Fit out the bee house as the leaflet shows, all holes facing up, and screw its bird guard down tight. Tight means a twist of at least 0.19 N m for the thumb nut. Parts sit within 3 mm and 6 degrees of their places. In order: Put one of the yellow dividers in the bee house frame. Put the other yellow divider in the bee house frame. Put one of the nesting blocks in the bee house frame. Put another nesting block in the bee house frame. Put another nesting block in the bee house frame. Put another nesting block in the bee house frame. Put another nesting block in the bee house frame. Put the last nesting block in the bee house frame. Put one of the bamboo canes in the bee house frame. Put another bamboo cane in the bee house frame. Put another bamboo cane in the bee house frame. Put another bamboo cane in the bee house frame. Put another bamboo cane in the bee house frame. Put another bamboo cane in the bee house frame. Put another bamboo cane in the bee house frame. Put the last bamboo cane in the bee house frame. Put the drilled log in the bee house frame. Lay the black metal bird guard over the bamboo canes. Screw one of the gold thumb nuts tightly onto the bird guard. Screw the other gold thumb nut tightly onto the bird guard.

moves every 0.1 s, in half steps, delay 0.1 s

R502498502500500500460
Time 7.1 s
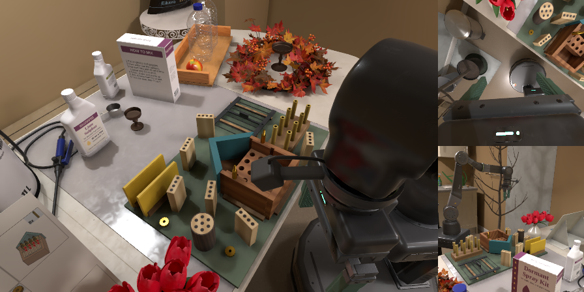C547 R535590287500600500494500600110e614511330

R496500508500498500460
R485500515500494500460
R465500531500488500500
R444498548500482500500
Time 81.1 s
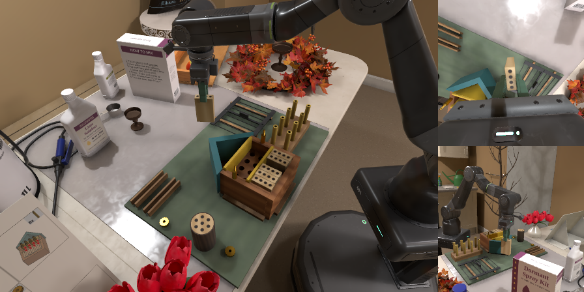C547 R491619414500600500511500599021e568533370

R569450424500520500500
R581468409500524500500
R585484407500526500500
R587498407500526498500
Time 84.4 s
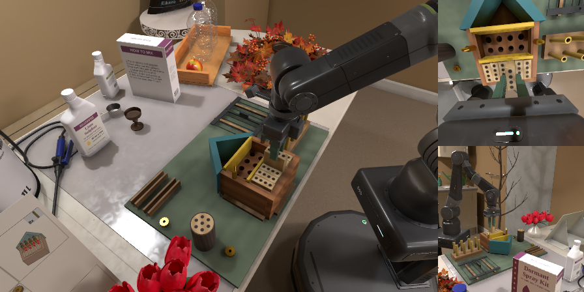C547 R537632362501600500558500582021e603512346

R502532500
R502518500
R502508500
hold
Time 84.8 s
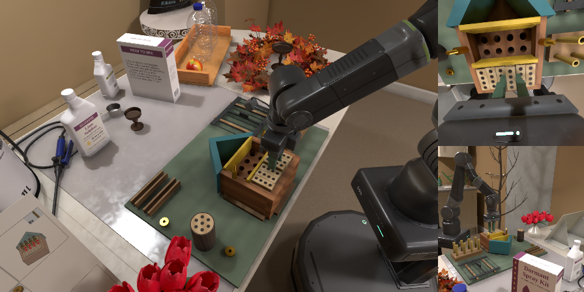C547 R537638362500600500558500582021e600513346

hold
R500498500
R500498500500500500515
R500498500500500502509
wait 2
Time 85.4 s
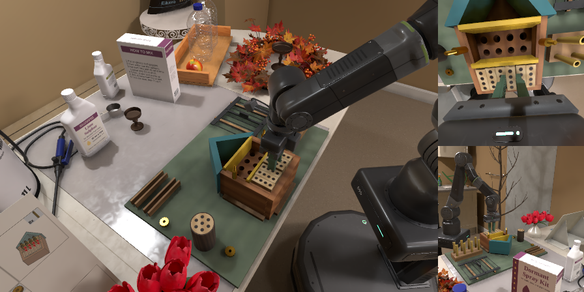C547 R537638362500600500558500582021e600513346

hold
hold
R502498502
R504488508
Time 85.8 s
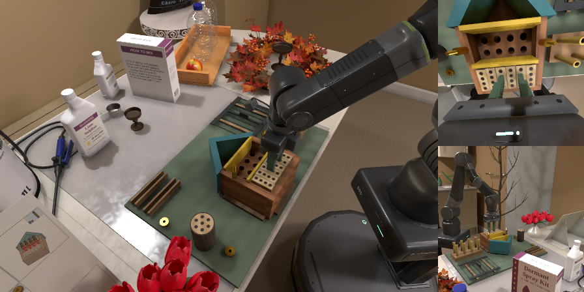C547 R537638362500600500558500582030e600513346

R505476518
R510472550
R515474583
R518478609
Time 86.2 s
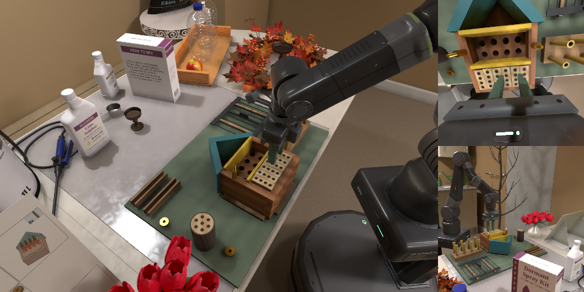C547 R539634370500600500558501582030e604512350

R520484619
R518492611
R515498591
R510508558502498498500
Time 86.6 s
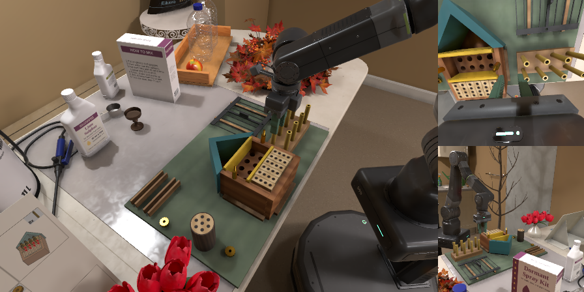C547 R542631391499600499558501582030e604512356

R507514530
R504520512
R502522502
R500514498
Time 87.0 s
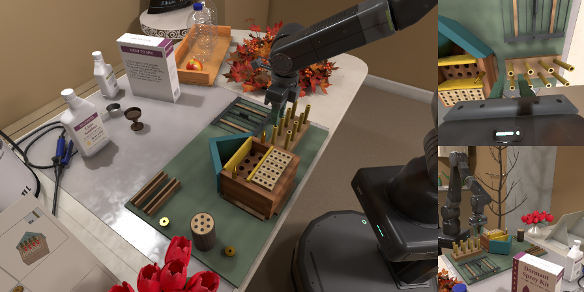C547 R544634400500600499557500582030e600514361

hold
hold
hold
hold
R500512498
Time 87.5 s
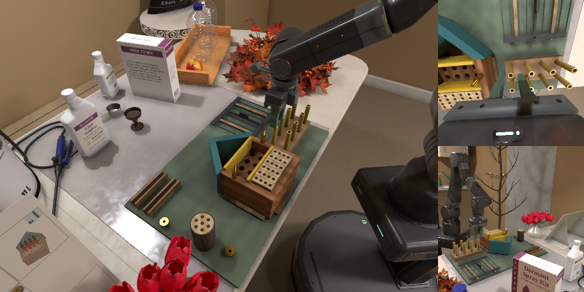C547 R544635400500600500557500582030e599514361

R500524498
R500528498
R502526500
R502516500
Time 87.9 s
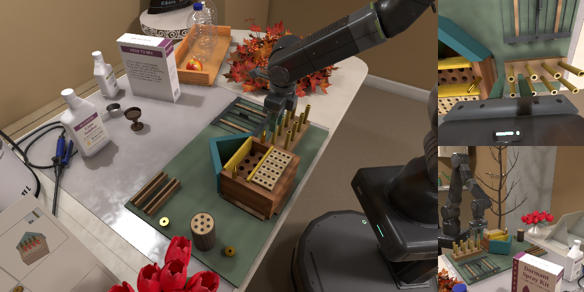C547 R544640400500600500557500582030e596515362

hold
hold
R502498498500500500479
hold
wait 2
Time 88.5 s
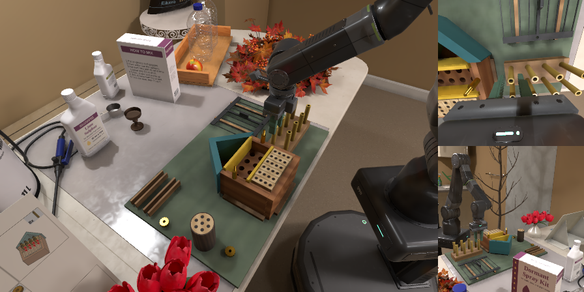C547 R544642400500600500557500582030e595516362

hold
hold
hold
R502490498
R502476500
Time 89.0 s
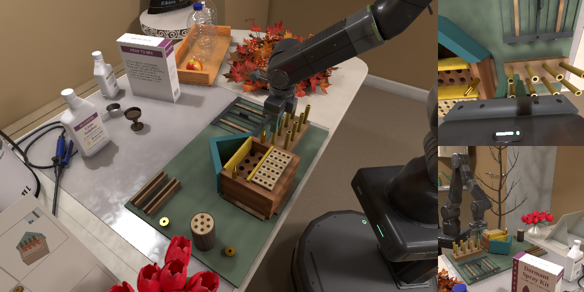C547 R544642400500600500557500582014e596516362

R502452500
R502434500
R502430498
R500440498
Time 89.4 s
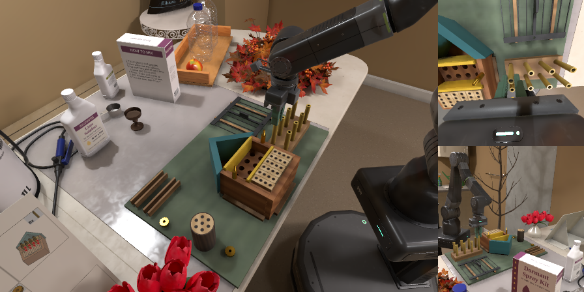C547 R544631400500600500557500582014e604513359

R500464500
R500488500
hold
hold
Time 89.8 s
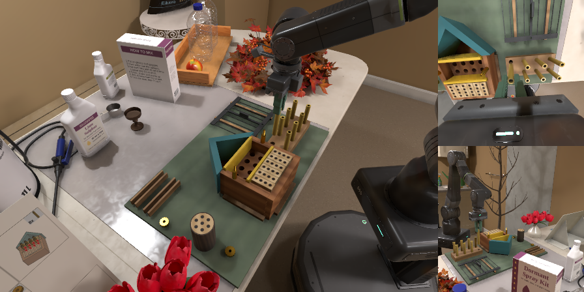C547 R544624400500600500557500582014e606512358

R500466496
R496432492
R485408477
R469404461
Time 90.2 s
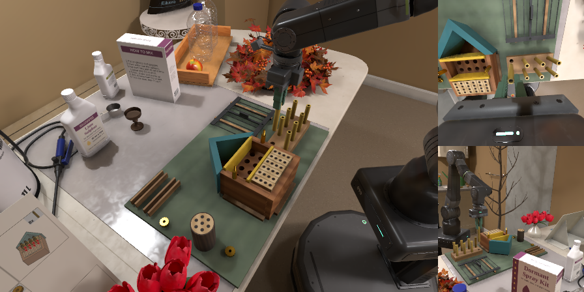C547 R543617399500600500557500582014e610511356

R448422436500500500500
R433448418
R425476407
R423496403
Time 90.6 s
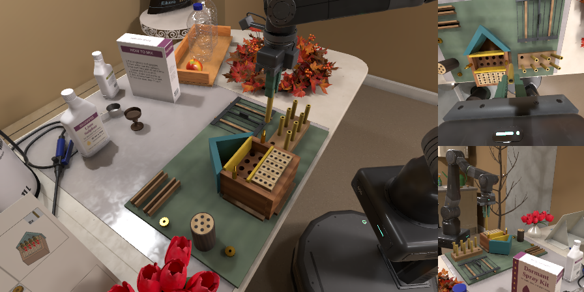C547 R532600387500600500557499582014e612510352

R423518403
R429538409
R448566434
R471588463
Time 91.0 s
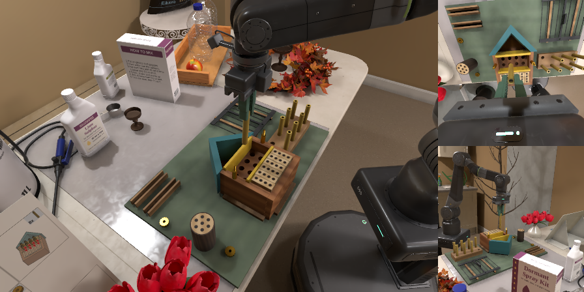C547 R516603367501600500557499582014e600513348

R491586486
R500572496
R504550500
R502532500
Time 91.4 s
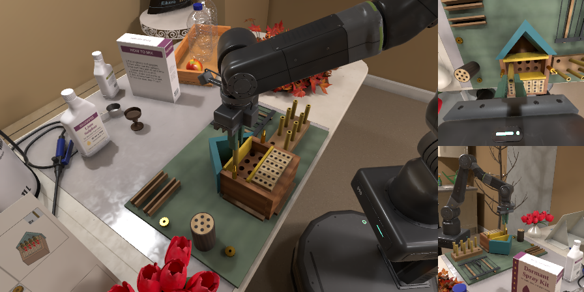C547 R511621362501600500557500582014e591517346

R502514500
hold
hold
hold
hold
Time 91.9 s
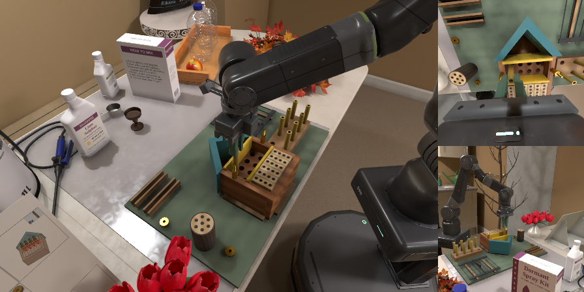C547 R512625362500600500557500582014e589518346

R504502502
R504508502
R504512502
R502514500
R502526500
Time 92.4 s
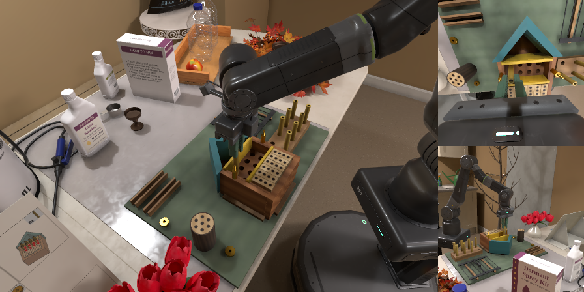C547 R512627362500600500557500582014e588518347

R500540500
R500544500
R502540500
R504528500
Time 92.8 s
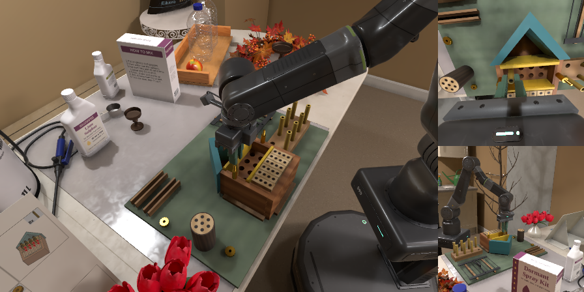C547 R512636362500600500557500582014e583521347

R502516500
R502506500
hold
hold
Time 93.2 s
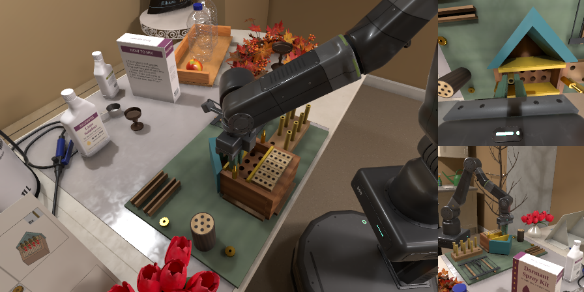C547 R512639362500600500557500582014e581521347

R502502498500500500514
R502502498500500500507
hold
R502502500
hold
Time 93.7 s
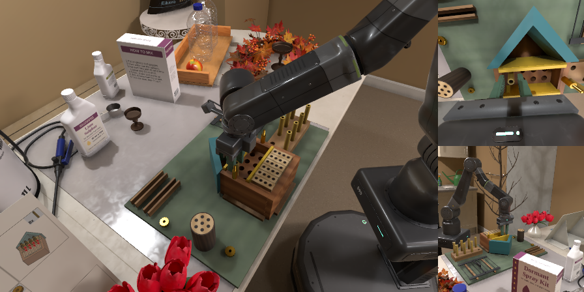C547 R512639362500600500557500582028e581522346

hold
hold
hold
R502490500
R502474500
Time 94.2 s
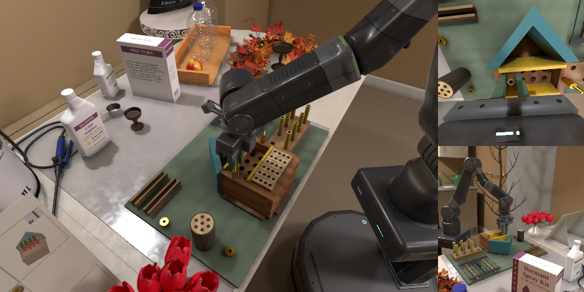C547 R512639362500600500557500582021e582521347

R504450502500500500509
R510424506
R531420521
R562436544
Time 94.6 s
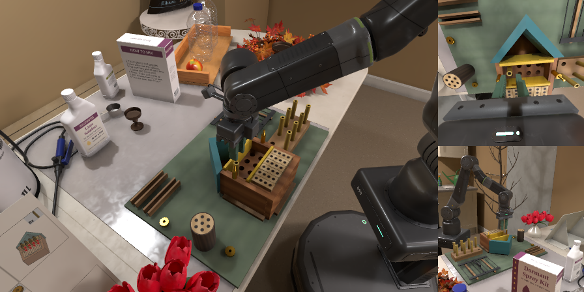C547 R513627363500600500557500582021e587518347

R586460565
R597482578
R603498580
R603506580
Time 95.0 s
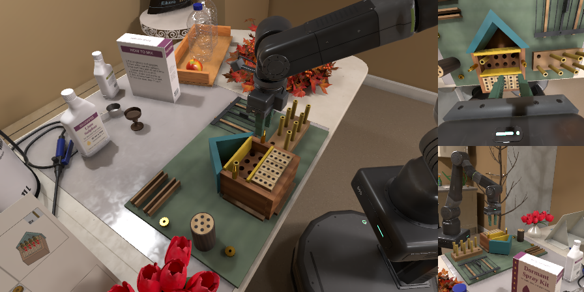C547 R532620378500600499557501582030e604512350

R595516573
R580530563
R555544542
R525558519
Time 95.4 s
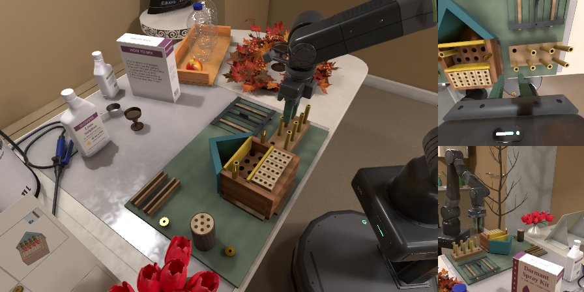C547 R552626393500600499557501582030e614510354

R508556504
R502540500502500500500
R500522500
R500508500
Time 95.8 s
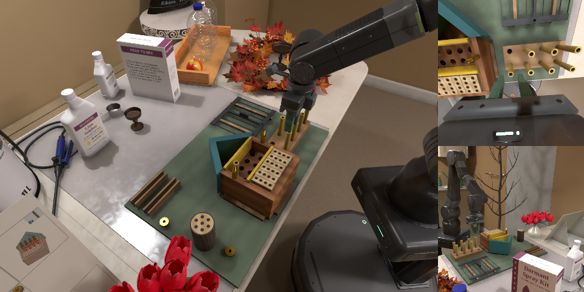C547 R553635393500600500557500582030e608511356

hold
hold
R502512498
R502524496
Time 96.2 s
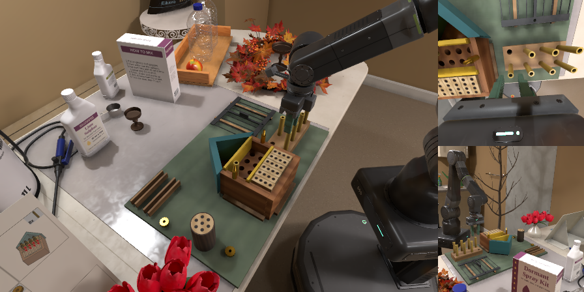C547 R553635393500600500557500582030e607511357

R502530496
R502528498
R502516500
hold
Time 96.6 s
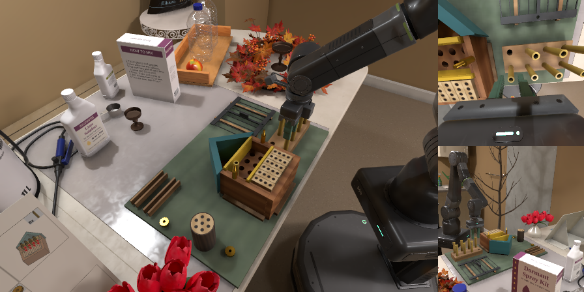C547 R553642393500600500557500582030e603513358

hold
R500500498500500500478
hold
hold
hold
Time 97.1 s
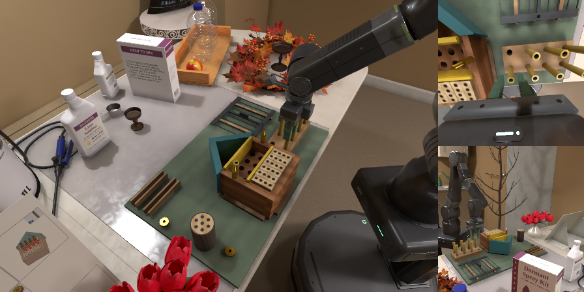C547 R553642393500600500557500582030e602513358

hold
hold
R502496500
R502488500
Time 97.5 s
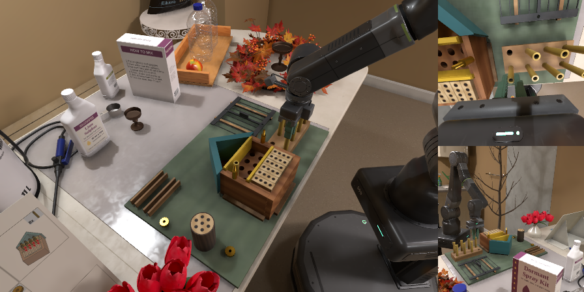C547 R553642393500600500557500582014e603513358

R500476500
R500456498
R502438498
R504432498
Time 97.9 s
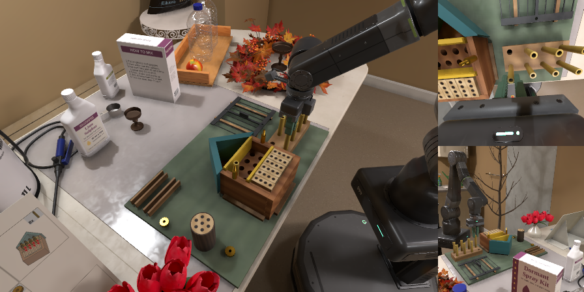C547 R553635393500600500557500582014e610511356

R502440500
R500464498
R500488498
hold
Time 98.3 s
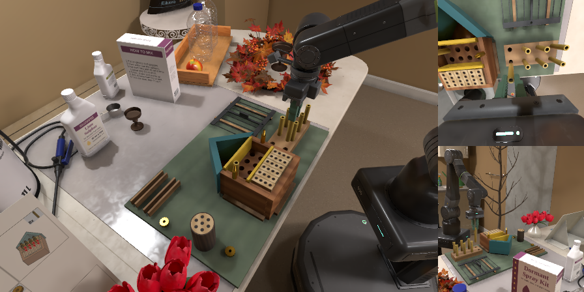C547 R553624393500600500557500582014e615509354

hold
hold
R494466494
R485434483
R463422459
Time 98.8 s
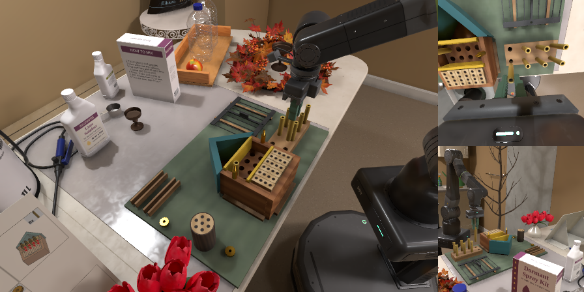C547 R552620392500600500557500582014e619509352

R438432436
R421456419
R413482409
R409500407
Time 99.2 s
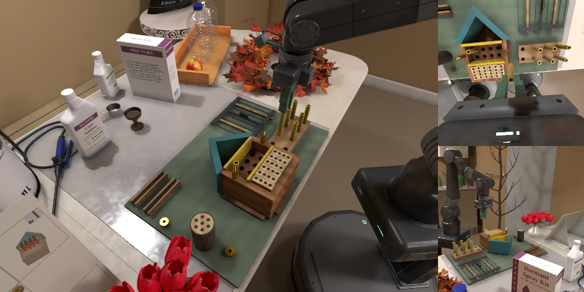C547 R541608380500600501557499582014e618509350

R413512409
R427530423
R444548442
R469562469
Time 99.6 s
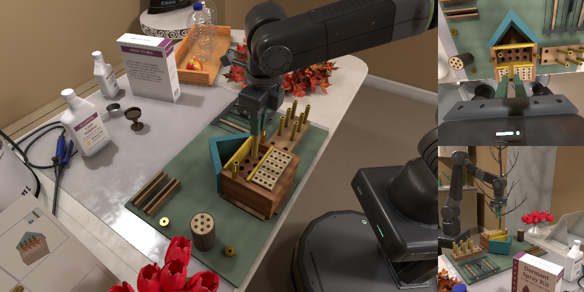C547 R520612360501600501557499582014e600513346

R490564490
R500550500
R502532500
R502516500
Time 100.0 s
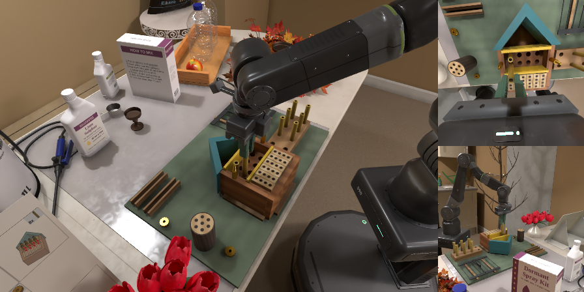C547 R517623358500600500557500582014e595515345

hold
hold
hold
R504502500
R506508500
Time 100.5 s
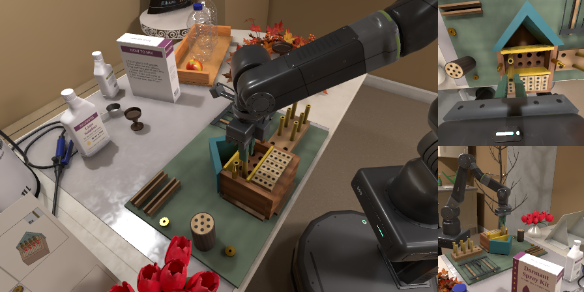C547 R517625358500600500557500582014e594515345

R506512500
R502514500
R502526500
R502540500
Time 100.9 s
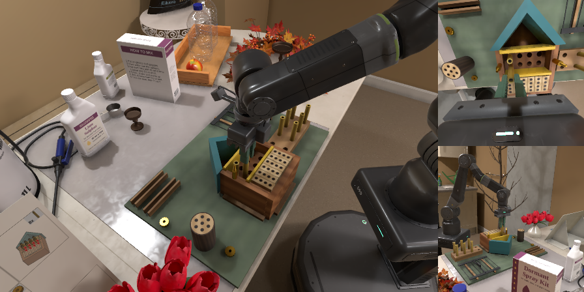C547 R518627358500600500557500582014e593516345

R502544500
R502540500
R502530500
R502518500
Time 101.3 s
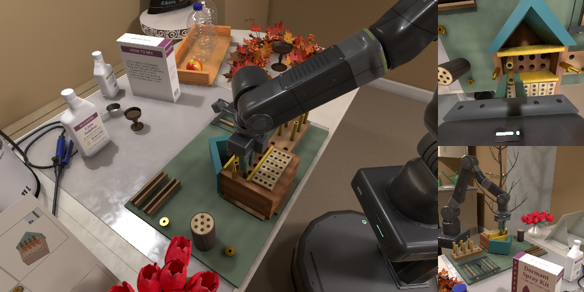C547 R518637358500600500557500582014e588518345

hold
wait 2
R502500500500500500515
R502500500500500500507
hold
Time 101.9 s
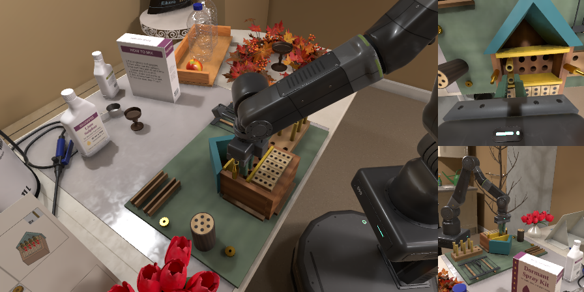C547 R518639358500600500557500582014e586519345

hold
hold
hold
R502490500
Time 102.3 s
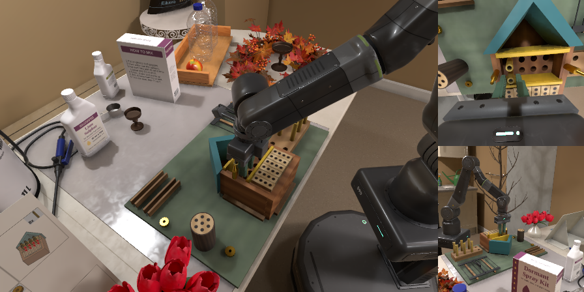C547 R518639358500600500557500582021e586519345

R502476500
R504454504500500500509
R510426512
R521410533
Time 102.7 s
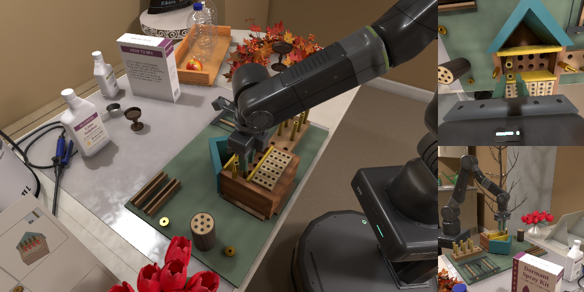C547 R519629359500600500557500582021e592516345

R536414557
R551438582
R561468598
R566492606
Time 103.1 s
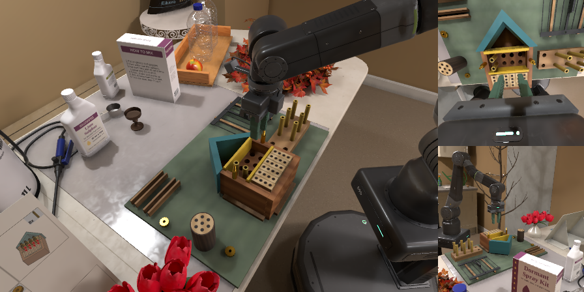C547 R529616375500600500557500582030e606511350

R566504608
R566510608
R564516606
R559530596
